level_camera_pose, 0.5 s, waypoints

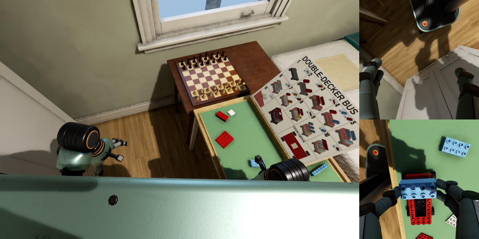R 304 705 75, 1 100 0, 95 -1 32, 57, tips 0 -39 145, 12 35 146, -12 35 146. L -253 620 149, 0 100 0, -38 0 -92, 126, tips 0 75 145, 12 -74 147, -12 -74 147. Base. Camera 817, 0 89 46, 100 0 0
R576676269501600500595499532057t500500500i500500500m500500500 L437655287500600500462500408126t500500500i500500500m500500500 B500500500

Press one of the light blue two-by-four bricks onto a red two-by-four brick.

R577681268501600501595499531042t500532490i500473493m500474493
